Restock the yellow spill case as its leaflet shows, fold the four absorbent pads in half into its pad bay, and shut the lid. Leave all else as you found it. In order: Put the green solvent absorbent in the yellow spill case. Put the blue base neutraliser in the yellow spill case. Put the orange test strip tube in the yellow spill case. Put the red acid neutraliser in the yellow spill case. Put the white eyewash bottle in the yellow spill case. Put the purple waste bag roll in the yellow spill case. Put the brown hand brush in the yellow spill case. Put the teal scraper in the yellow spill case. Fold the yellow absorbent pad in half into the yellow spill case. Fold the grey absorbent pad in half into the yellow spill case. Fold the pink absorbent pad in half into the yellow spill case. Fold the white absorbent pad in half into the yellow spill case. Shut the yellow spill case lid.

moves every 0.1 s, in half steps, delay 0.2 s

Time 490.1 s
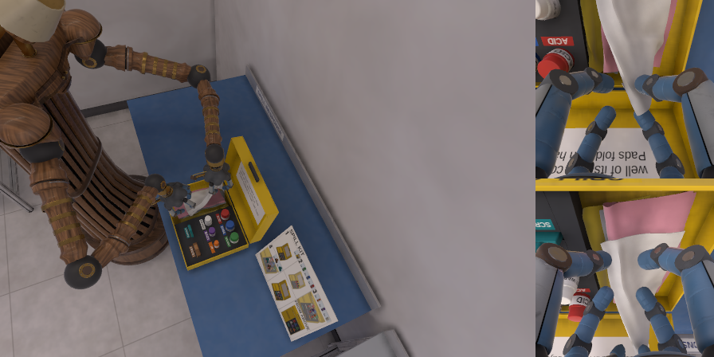C560 R442867417531594513533476591050t500465679i535500679m500535679r466500679e380783314 L481852438504600501407503537040t500530679i531500679m500470679r469500679e452773537

L482476507
L486480505
L488484505
L492490505
L496496504
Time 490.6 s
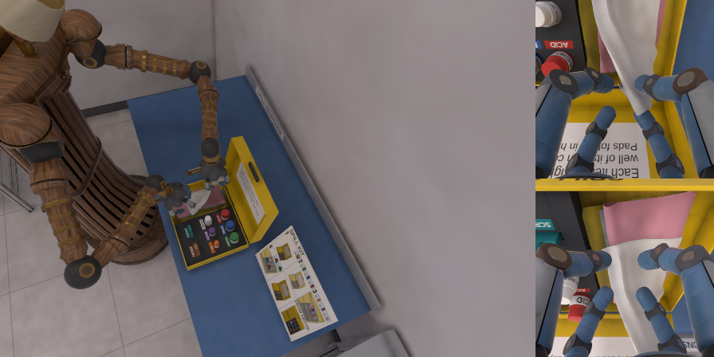C560 R442867417531594513533476591050t500465679i535500679m500535679r466500679e380783314 L477845439504600501407503537040t500530679i531500679m500470679r469500679e453770540

hold
hold
hold
hold
hold
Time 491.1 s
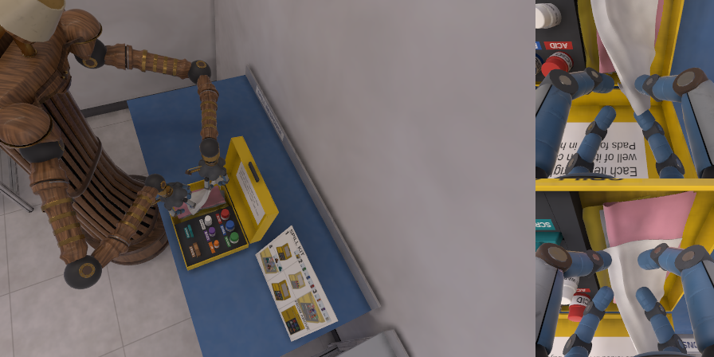C560 R442867417531594513533476591050t500465679i535500679m500535679r466500679e380783314 L477845439504600502407503537040t500530679i531500679m500470679r469500679e453769541

hold
hold
hold
hold
hold
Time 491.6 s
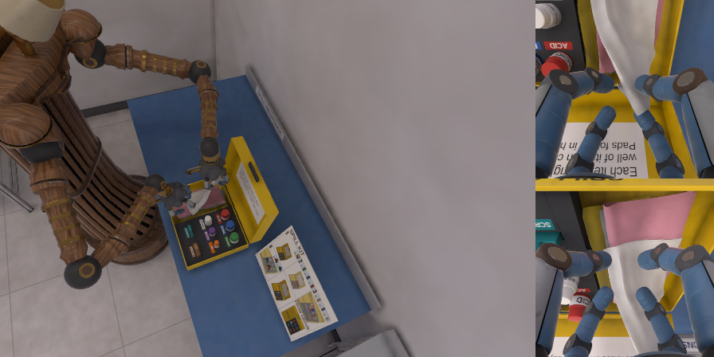C560 R442867417531594513533476591050t500465679i535500679m500535679r466500679e380783314 L477845439503600502407503537040t500530679i531500679m500470679r469500679e453769541

hold
hold
hold
hold
hold
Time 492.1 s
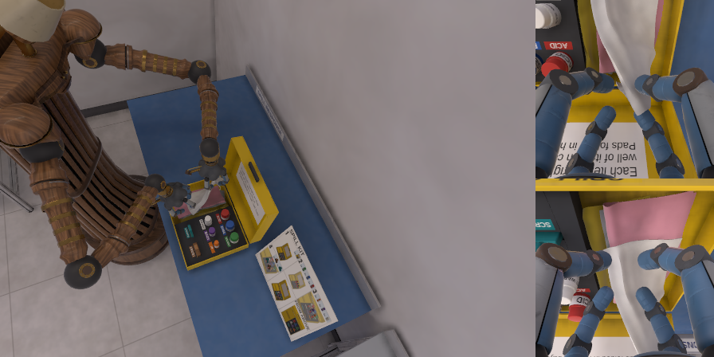C560 R442867417531594513533476591050t500465679i535500679m500535679r466500679e380783314 L477845439503600502407503537040t500530679i531500679m500470679r469500679e453769541

hold
R506502502502500500500
R516508501r499500500
R524512500504500500500
R530514500506500502500
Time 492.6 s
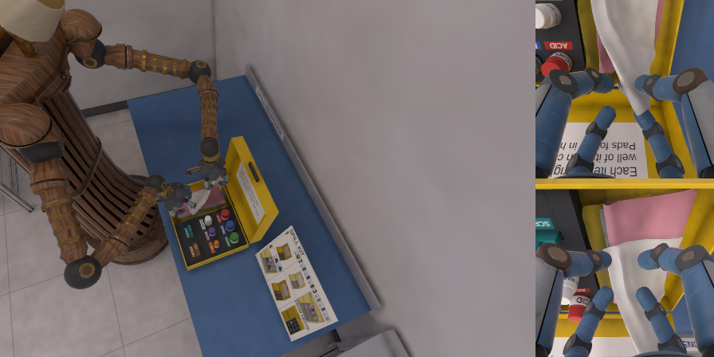C560 R443867417531594514533475591050t500465679i535500679m500535679r466500679e380783314 L477845439504600502407503537040t500530679i531500679m500470679r469500679e453769541

R534516500506500502500
R538518502506500502500t500499500i501500500m500501500
R534522504
R526524506502500500500
R518526507
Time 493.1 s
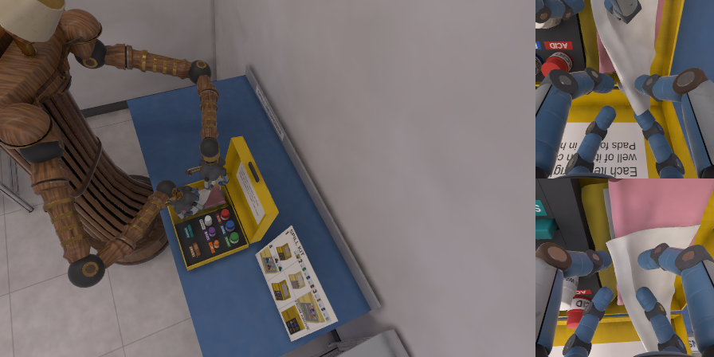C560 R453872417529594519534472590051t500465679i535500679m500535679r465500679e382785315 L477845439504600502407503537040t500530679i531500679m500470679r469500679e453769541

R513526509e515510513
R509520511
R507514509
R504508504
hold
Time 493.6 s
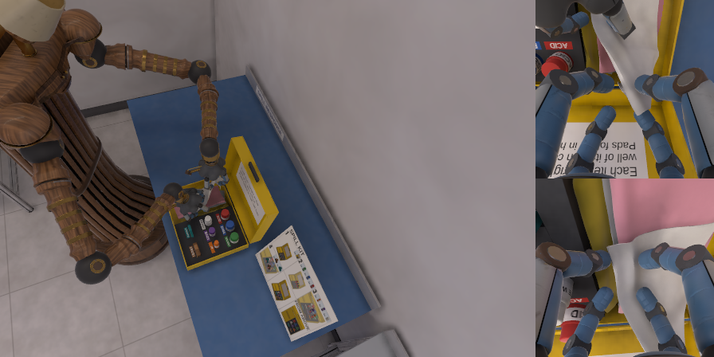C560 R457879419529594519534471590052t500464679i536500679m500536679r465500679e385788318 L477845439504600502407503537040t500530679i531500679m500470679r469500679e453769541

hold
hold
Rt500503500i498500500m500498500r502500500
R498496504502500500500t500503499i495500498m500496499r505500498
Rt500506498i490500496m500491497r509500497
Rt500506498i490500497m500491497r509500497
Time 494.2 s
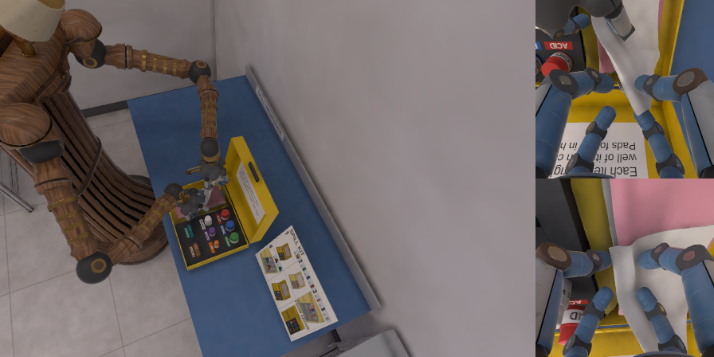C560 R458880419529594519534471590050t500466679i535500679m500535679r466500679e386788319 L477845439504600502407503537040t500530679i531500679m500470679r469500679e453769541

Ri493500498
Rt500503499i496500499r504500499
R498496502t500502499i497500499m500497499r503500499
R496496504
Rt500502500
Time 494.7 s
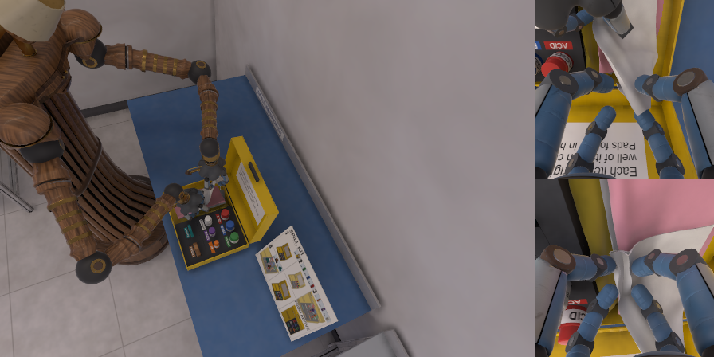C560 R458880419529594520534470589034t500472677i524500676m500526676r475500676e385788319 L477845439504600502407503537040t500530679i531500679m500470679r469500679e453769541

Rr501500500
Ri499500500r501500500
R496498502t500501500i498500500m500499500r502500500
Rt500501500m500498500
hold
R496498504t500501500i499500500r501500500
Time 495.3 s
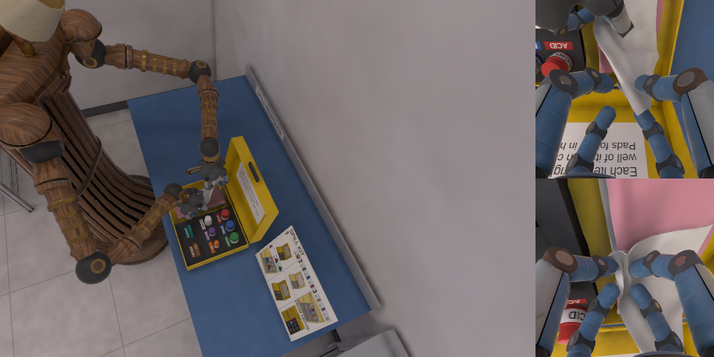C560 R457880419529594520534470589030t500475676i522500675m500524675r477500675e385788319 L477845439503600502407503537040t500530679i531500679m500470679r469500679e453769541

Rt500502500i498500500m500499500r501500500
Rm500499500
Rm500498500r502500500
Rt500501500i498500500
Rt500501500m500498500r502500500
R496500502t500502500
Ri498500500m500498500r502500500
R498498504
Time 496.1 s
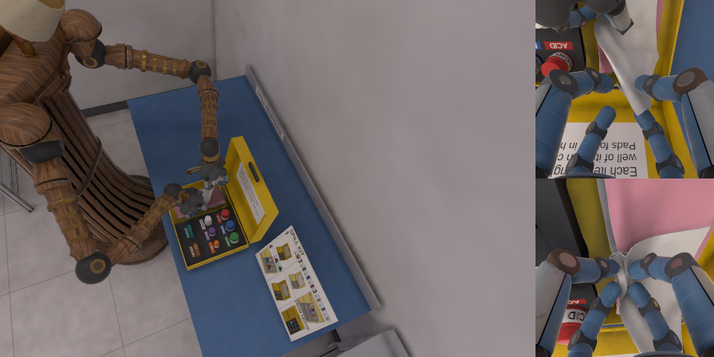C560 R457879420529594520534470589023t500477676i519500675m500520675r481500675e385789319 L477845439503600502407503537040t500530679i531500679m500470679r469500679e453769541

Rt500502500m500498500r502500500
Ri498500499
Rr502500499
Rt500502499i498500499m500498499r502500499
hold
Rm500498500
R496494502i499500500
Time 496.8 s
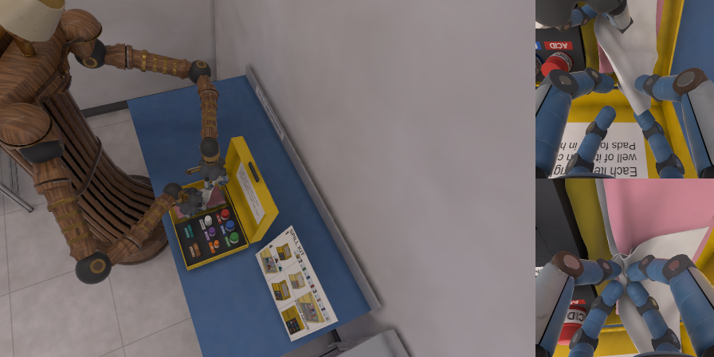C560 R457880420529594520534470589016t500481676i516500675m500517675r484500675e385789319 L477845439503600502407503537040t500530679i531500679m500470679r469500679e453769541

R494490504498500500500 L500500504
R492486503i499500500r501500500 L500500506
R492482505 L499500508
R490480505i499500500
R490482505498500498500t500501500 L500500506
R492484505 L500500506
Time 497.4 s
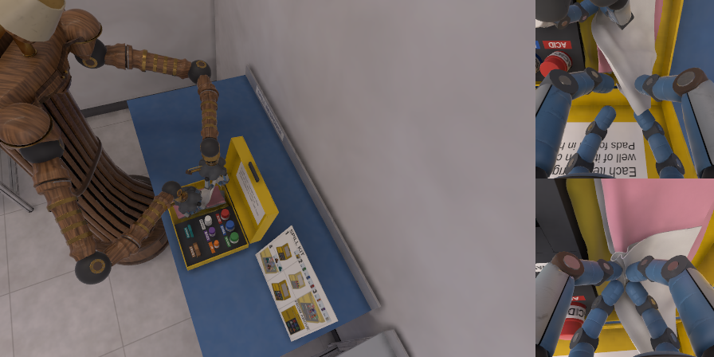C560 R456877420529594519534471590015t500482676i515500675m500516675r485500675e385788318 L477845440503600502407503537040t500530679i531500679m500470679r469500679e452770541

R492484505r501500500 L500500506
R494486506t500497503i505500504m500505504r494500504 L498500506
R494490504t500499503i503500504m500502504r497500504
Rt500500502i501500503
R498498502498500500500t500504501i497500501m500496501r502500501
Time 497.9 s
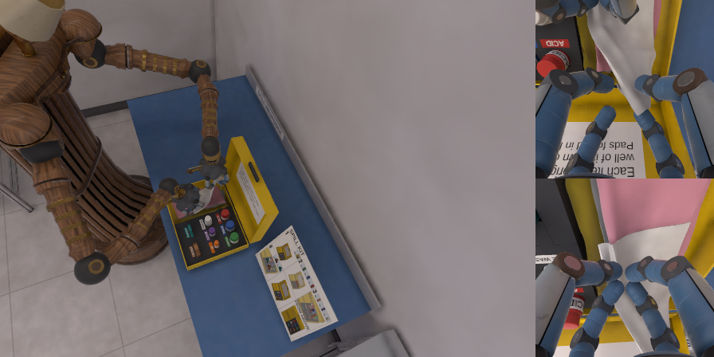C560 R454873421530594519534471590015t500482676i515500676m500517676r485500675e385786318 L477846441503600502407503537040t500530679i531500679m500470679r469500679e452770542

Rt500505500i495500500m500495500r504500500
Rt500505500i495500500m500494499r504500500
Rt500505500i495500500m500494499r505500500
Rt500505500i495500500m500494500r505500500
Rt500505500i494500500r505500500
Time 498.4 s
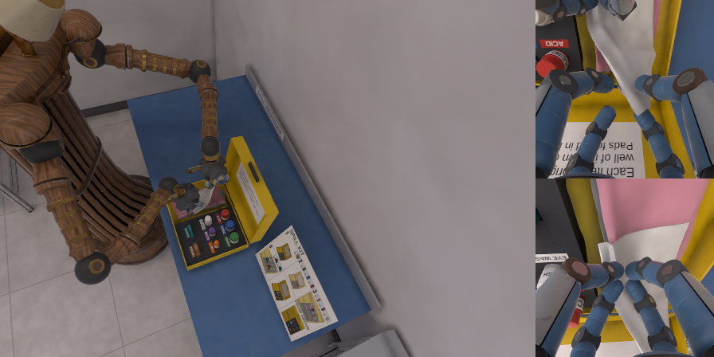C560 R454872421530594518534472590009t500486679i514500679m500515679r484500679e385786318 L477846441503600502407503537040t500530679i531500679m500470679r469500679e452770542

Rt500506499i493500499m500494499r506500499
Rt500503499i498500498m500498498r502500499
R502496500500500504500t500495499i505500498m500505498r496500499
R510494497499498510500t500494499m501504499r497500499
R510494495499498510500t500497499i502500499m500502499r499500499
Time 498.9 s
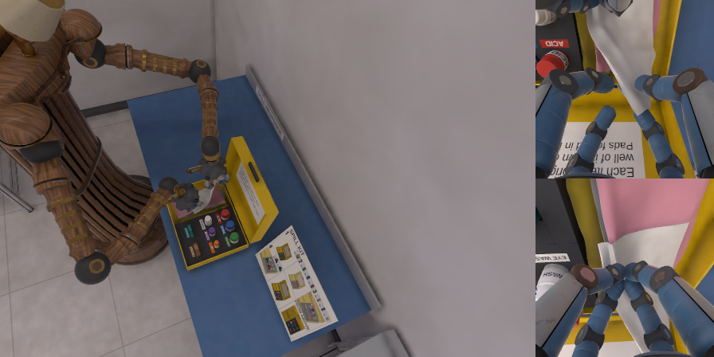C560 R454872421530594518534472590003t500489680i511500681m499512681r487500680e386786318 L477846441504600502407503537040t500530679i531500679m500470679r469500679e452770542

R504498496
R502502496t500495500i505500500m500505500r495500500
R502506498t500489500i511500500m500511500r489500500
R504516502t500484500i516500500m500516500r484500500 L498498502
R508526505t500483500i519500500m500519500r481500500
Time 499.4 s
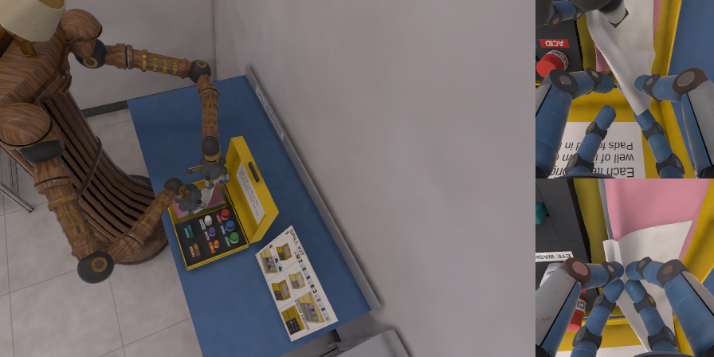C560 R456872419524595518534474590012t500484679i515500679m500515679r485500679e388783318 L477846441503600502407503537040t500530679i531500679m500470679r469500679e452770542

R508528507t500483500i519500500m500519500r481500500
R505526508t500487500i515500500m500515500r485500500
R502516506
hold
R498498502
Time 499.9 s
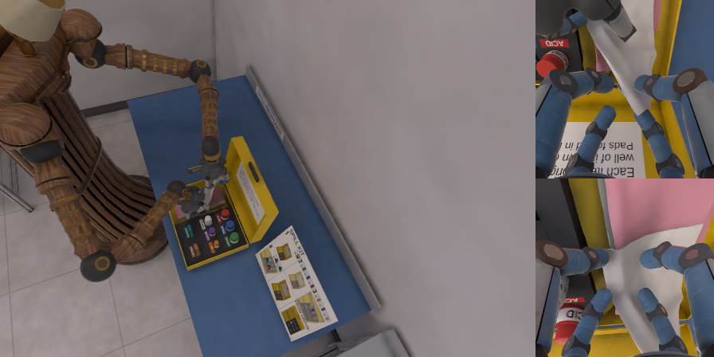C560 R458879420524595518534474590061t500459679i540500679m500540678r460500679e389787320 L477846441503600502407503537040t500530679i531500679m500470679r469500679e452770542

hold
hold
hold
hold
hold
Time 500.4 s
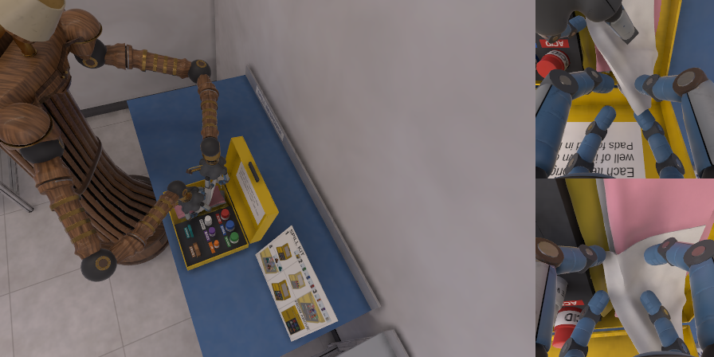C560 R458880420524595518534474590068t500456679i544500679m500544678r456500679e389788321 L477846441504600502407503537040t500530679i531500679m500470679r469500679e452770542

hold
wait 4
R498502504
R500504506
R499506508
R499508510
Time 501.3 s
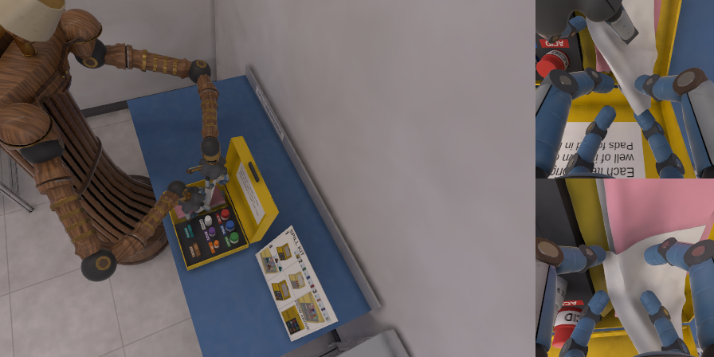C560 R458880421524595518534474590068t500456679i544500679m500544678r456500679e389788321 L477846441504600502407503537040t500530679i531500679m500470679r469500679e452770542

R497508508 L498494504
R498504506 L500490504
R498502504 L502486504
R498500504 L504486504
L504486504
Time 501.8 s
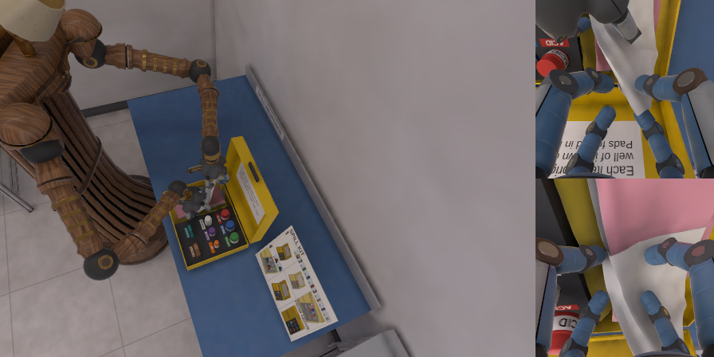C560 R458882422524595518534474590068t500456679i544500679m500544678r456500679e390790322 L477845441504600502407503537040t500530679i531500679m500470679r469500679e452770542

L502486504
L500486504
L500488502e502492498
Re508496503 Le502492496
hold
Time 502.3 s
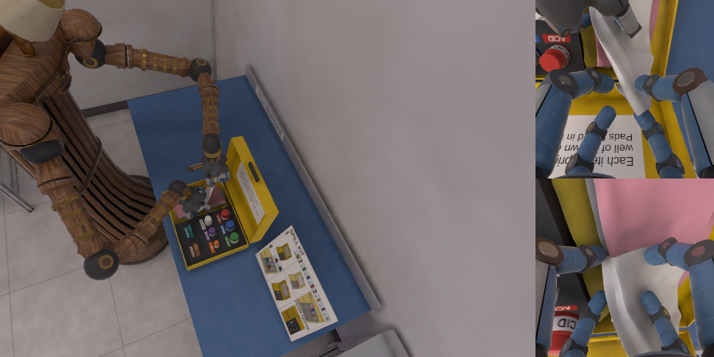C560 R458882422524595518534474590068t500456679i544500679m500544678r456500679e390790322 L479841442504600502407503537040t500530679i531500679m500470679r469500679e453768543

hold
hold
L498498504
hold
hold
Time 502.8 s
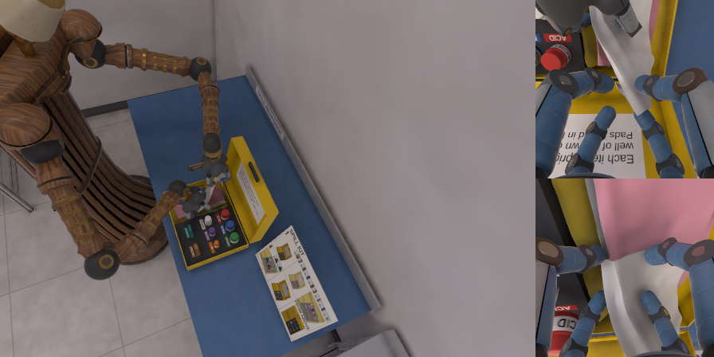C560 R458882422524595518534474590068t500456679i544500679m500544678r456500679e391789322 L479841442503600502407503537040t500530679i531500679m500470679r469500679e453767543

hold
hold
hold
hold
hold
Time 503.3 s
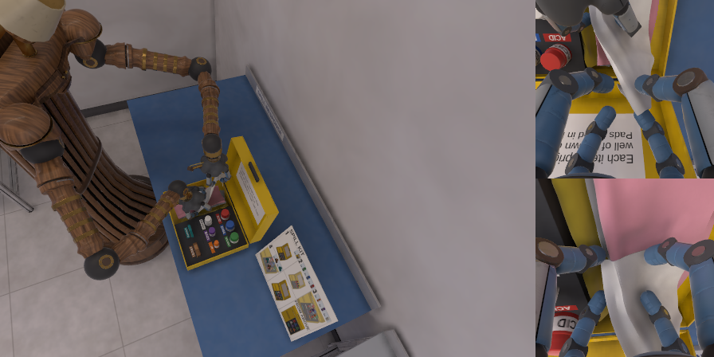C560 R458882422524595518534474590068t500456679i544500679m500544678r456500679e391789322 L479841442503600502407503537040t500530679i531500679m500470679r469500679e453767543

R504492506t500504500i497500500m500498500r503500500
R507486510t500503499i497500499m500497499r503500499
R507488512t500508497i490500497m500490497r510500497
R507492512t500511495i483500494m500483494r517500494
R505494514t500511496i484500494m500484494r516500494
R503496514m500489496r511500496
R501498514t500505500i494500499m500494499r506500499
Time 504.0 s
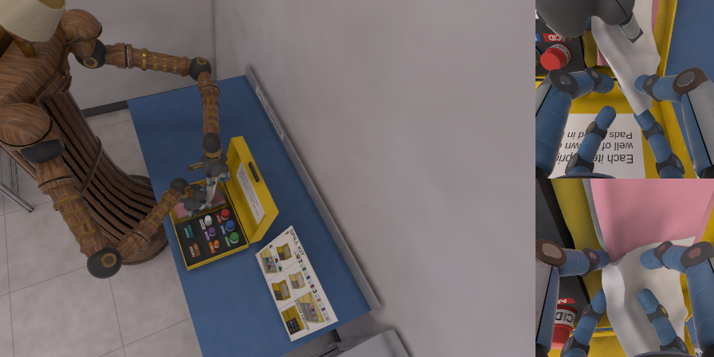C560 R460880424524595518534474590051t500464676i535500676m500535676r465500676e393789324 L479841442503600502407503537040t500530679i531500679m500470679r469500679e453767543

R501498512r504500500
R501498510t500504500i496500500m500497500r503500500
R499498508t500504499i496500499m500496499r504500499
Rt500504499i496500499m500496499r504500499
Rt500504499i496500499m500496499r504500499
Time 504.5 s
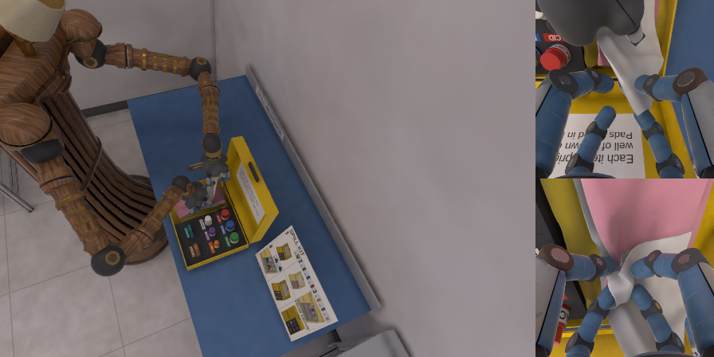C560 R461880427524595518534474590030t500473675i523500673m500523672r478500673e395790326 L479841442504600502407503537040t500530679i531500679m500470679r469500679e453767543

Rt500503500m500497500r503500500
Ri497500500m500497500r503500500
Rt500502500i497500500m500497500
Rt500503500m500497500r503500500
Ri497500500m500497500
Rt500503499i497500499r503500499
Rt500503499i496500499m500497499r504500499
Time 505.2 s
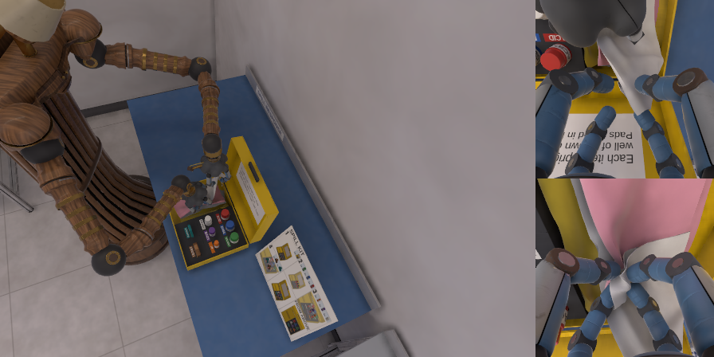C560 R461880428524595518534474590017t500480674i516500672m500516672r484500672e395790326 L479841442504600502407503537040t500530679i531500679m500470679r469500679e453767543

Rt500503499m500497499
Rm500497499
Rt500503500m500497499r504500499
Ri497499499
Rt500503499m499496498r504500498
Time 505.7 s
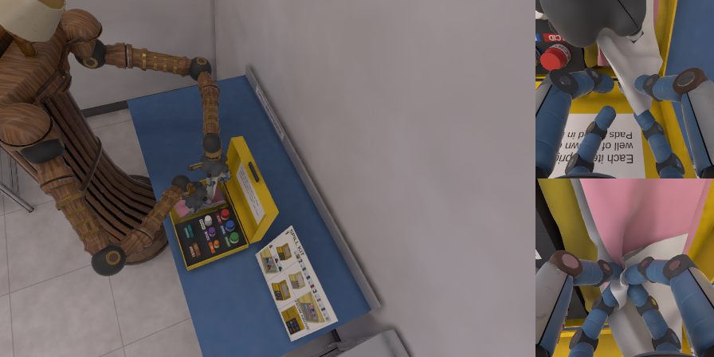C560 R461880428524595518534474590012t500483674i513501672m501514672r486500672e395790326 L479841442503600502407503537040t500530679i531500679m500470679r469500679e453767543

Rt500504499i496499499m499495498r505500498
hold
Rm499495498
Rt500505498i495499498m499494498r506500497
hold
R498494502i494499498m499493497
R496488498r507500497
R494484496t500506497
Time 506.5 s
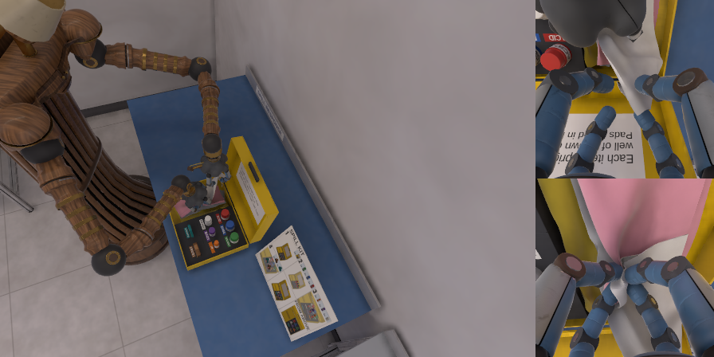C560 R461880428524595518534474590010t500484675i512501673m501514673r487500673e395790326 L479841442504600502407503537040t500530679i531500679m500470679r469500679e453767543

R492482493i494499497
R492482493m499493496r507501496
R492482495
R494486500
hold
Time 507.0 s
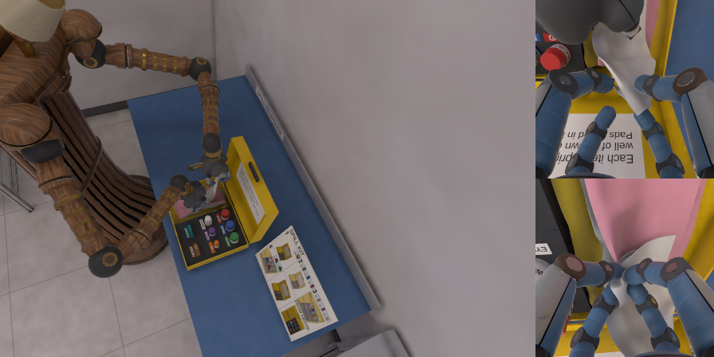C560 R460876426524595518534474590010t500484676i512501673m502513674r487499674e394788324 L479841442503600502407503537040t500530679i531500679m500470679r469500679e453767543

R498498502
hold
hold
hold
hold
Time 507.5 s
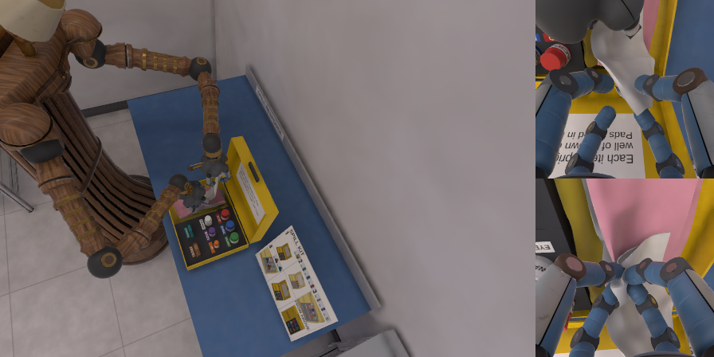C560 R459874426524595518534474590010t500484676i512501673m502513674r487500674e394787323 L479841442503600502407503537040t500530679i531500679m500470679r469500679e453767543

hold
hold
hold
hold
hold
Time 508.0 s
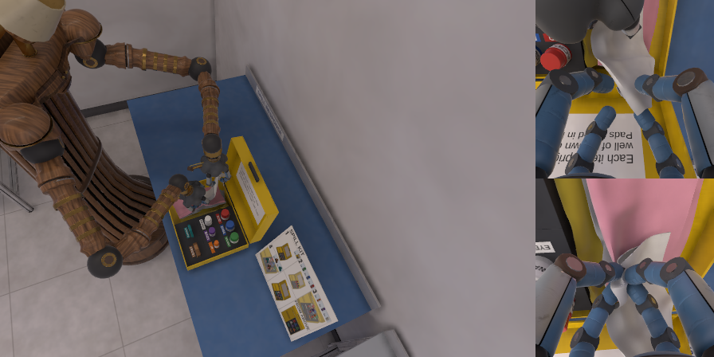C560 R459874426524595518534474590010t500484676i512501673m502513674r487500674e394787323 L479841442503600502407503537040t500530679i531500679m500470679r469500679e453767543

hold
hold
R488494501 L496500504
R476490498 L492502503
R470488496 L492502505
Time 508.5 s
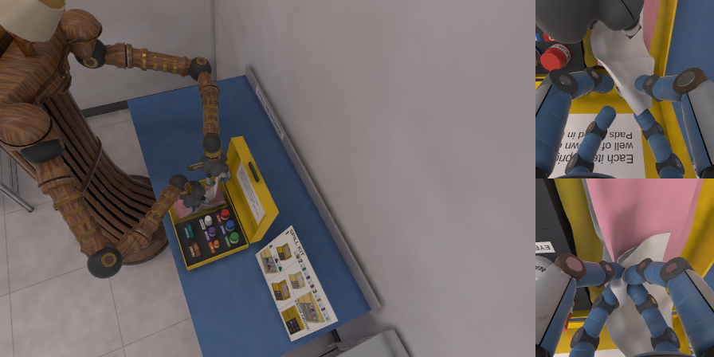C560 R459874426524595518534474590010t500484676i512501673m502513674r487500674e394787323 L479841442504600502407503537040t500530679i531500679m500470679r469500679e453767543

R468488496 L492502505
R468490496e491492491 L492502503
R470492496 L492502503
R470490498 L492502503
R468490498 L492504505
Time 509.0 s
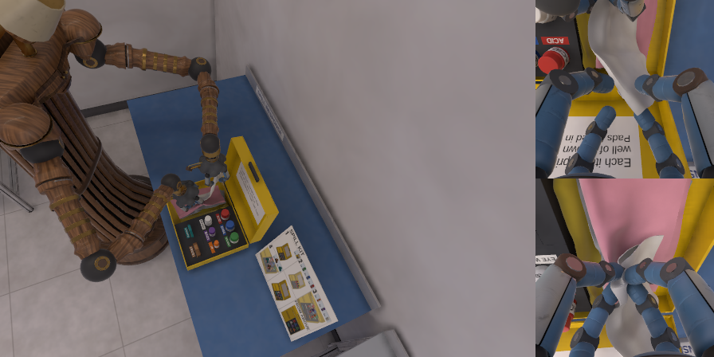C560 R451872424524595518534474590010t500484676i512501673m502513674r487500674e390786320 L477842442504600502407503537040t500530679i531500679m500470679r469500679e453768544

R466490498 L492510505
R466492496 L494518506
R464492498 L494522506
R462492498 L494522506
R464492498 L494520506
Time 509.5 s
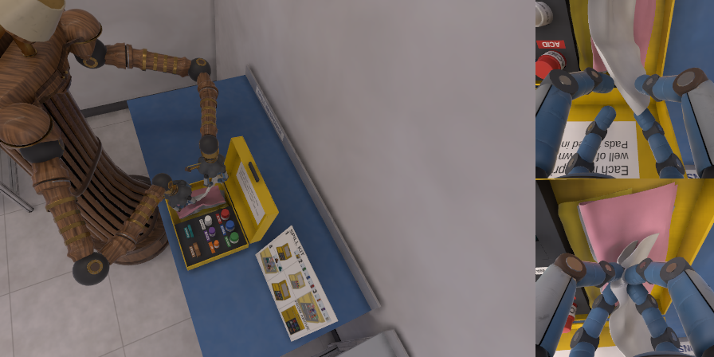C560 R443870423524595518534474590010t500484676i512501673m502513674r487500674e385785317 L476845443503600502407503537040t500530679i531500679m500470679r469500679e452769544

R466492498 L494520506e498508500
R472496498 L496522504e498508498
R480498501 L498522502e498510494
R484500501 L500520500
R484498501 L500520502
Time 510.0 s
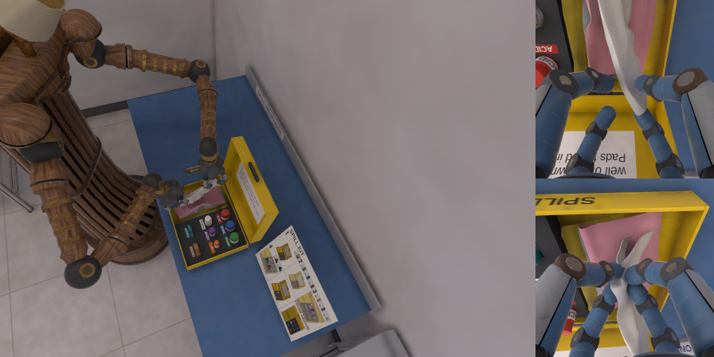C560 R434868422524595518534474590010t500484676i512501673m502513674r487500674e379785314 L475852444503600502407503537040t500530679i531500679m500470679r469500679e451773545

R484498501 L500520504
R484498501 L500518504
L500510504
hold
hold
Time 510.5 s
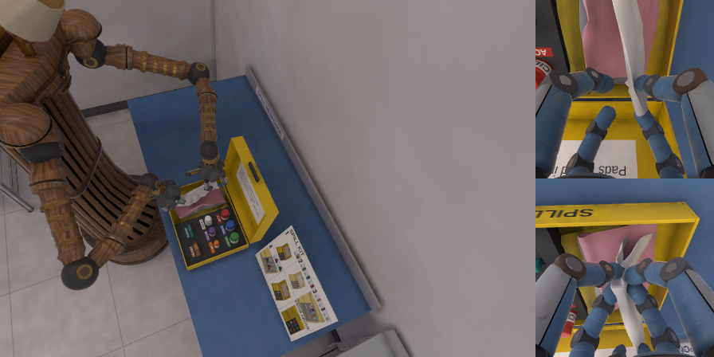C560 R431868421524595518534474590010t500484676i512501673m502513674r487500674e377785313 L475857444503600502407502537040t500530679i531500679m500470679r469500679e451776544

Ri494499497
hold
hold
R496488504r508500496 L500488502
R495476508 L500478502
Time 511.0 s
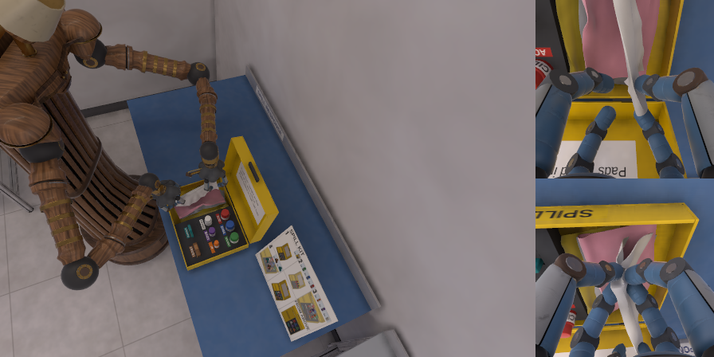C560 R431868422524595518534474590010t500484676i512501673m502513674r487500674e377785313 L475857444503600502407503537040t500530679i531500679m500470679r470500679e450776544

R495470510 L500472504
R495470510 L500472504r500499500
R495470510 L500472502r501499499
R493474510 L500474502e504486496
R496484506t500507497 L498484502e504486496
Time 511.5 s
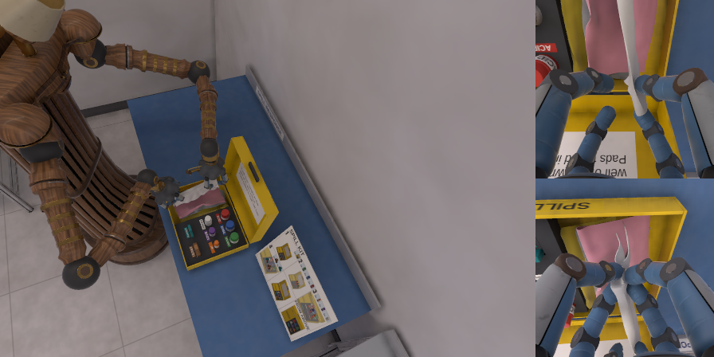C560 R430862423524595518534474590010t500484676i512501673m502513674r487500674e379783313 L476851444504600501407503537040t500530679i531500679m500470679r470500679e451774545

R498494504 L498494502r499500500
hold
R498498502i493498496m498492496
hold
hold
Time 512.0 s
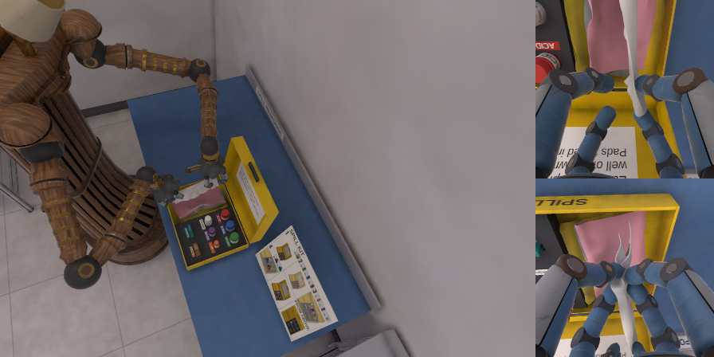C560 R430859424524595518534474590010t500485676i512502673m502514674r487500674e380782313 L476849444504600502407503537040t500530679i531500679m500470679r471500678e452771545

Rt500507496r509500495 Lr499499501
Rm498491495
hold
hold
Lr499500500
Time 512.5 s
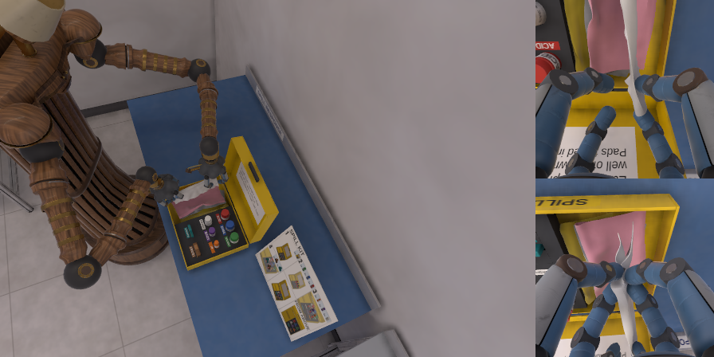C560 R430859424524595518534474590009t500484676i512502673m502513674r487500674e380782313 L476849444504600502407503537040t500530679i531500679m500470679r470500679e452771545

hold
hold
hold
hold
hold
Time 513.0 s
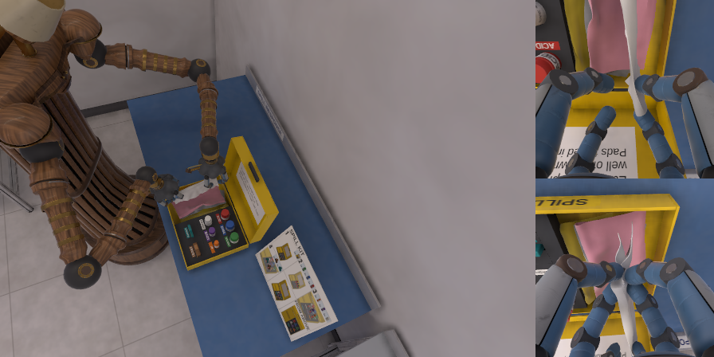C560 R430859424524595518534474590009t500484676i512502673m502513674r487500674e380782313 L476849444503600502407503537040t500530679i531500679m500470679r470500679e452771545

hold
hold
hold
R491496521 L489494517
R481494541498502500500 L480492531500500502500
R479498549 L479498539
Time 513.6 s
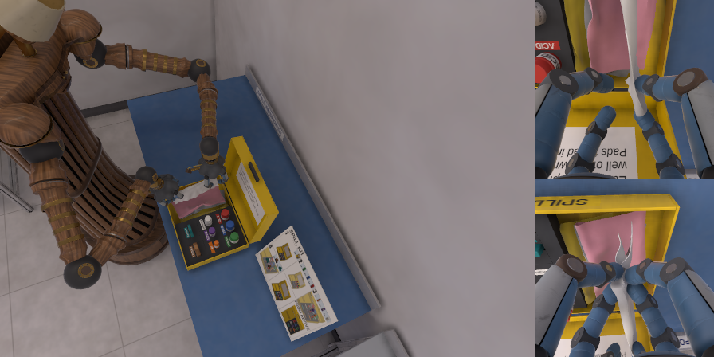C560 R430859424524595518534474590009t500484676i512502673m502513674r487500674e380782313 L476849444503600502407503537040t500530679i531500679m500470679r470500679e452771545

R481506545 L484506535
R491514521 L491516513r501500500
R498520500 L501522492
R505518484e489492487 L505520480
R507512480 L507516478
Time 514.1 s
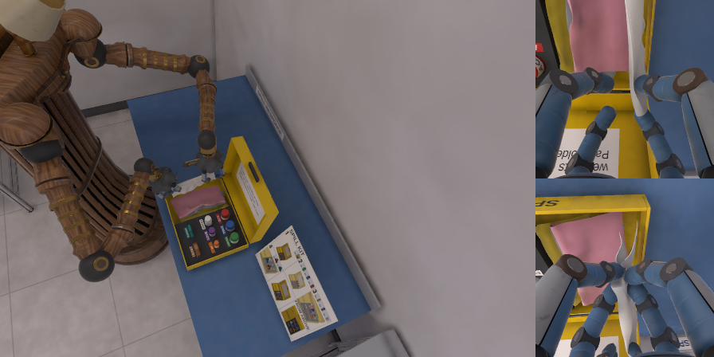C560 R426860434524596517535475590009t500484676i512502673m502513674r487500674e387789320 L472850451503600501407502537040t500530679i531500679m500470679r469500679e450773552

R505510482 L507514480
R505512484 L507514480e504502474
R507512482 L509514479e504502472
R509510481 L510516475e502506468
R507510478 L510516473
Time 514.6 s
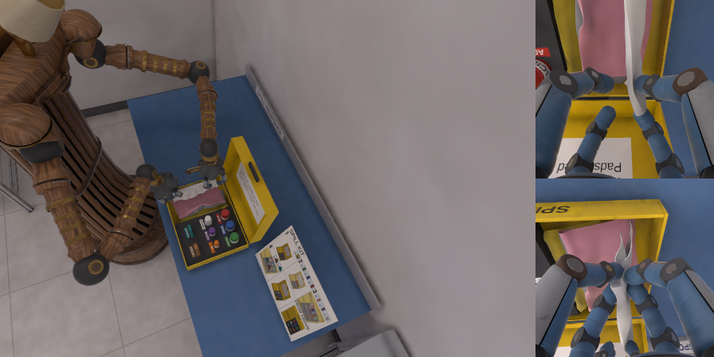C560 R428865428524596517535475590009t500484676i512502673m502513674r487500674e384787317 L474855445502600502407501537040t500530679i531500679m500470679r470500679e450775546

R508512476 L512514475
R507512478 L512516475
R505512480 L512518475
R503512480 L510520475
R505512480 L508518474
